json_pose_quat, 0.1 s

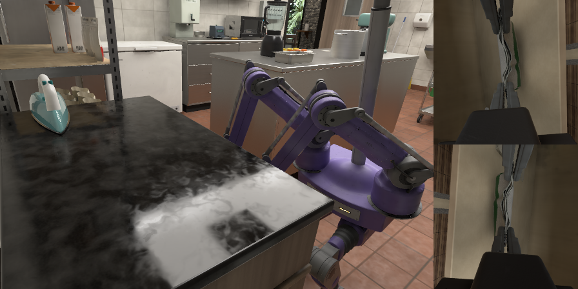R 525 -324 487, 84 26 -48, 49 0 87, 4. L 528 -219 488, 86 -17 -48, -49 0 -87, 4. Camera 918 451 1140, -55 -73 -42, -81 58 4
{"right": {"position": [0.525, -0.324, 0.487], "rotation": [0.273, 0.561, 0.651, 0.433], "gripper": 0.004}, "left": {"position": [0.528, -0.219, 0.488], "rotation": [0.303, -0.576, 0.641, -0.407], "gripper": 0.004}}

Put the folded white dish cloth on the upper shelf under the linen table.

{"right": {"position": [0.513, -0.324, 0.473], "rotation": [0.261, 0.566, 0.658, 0.422]}, "left": {"position": [0.515, -0.219, 0.476], "rotation": [0.292, -0.583, 0.646, -0.397]}}
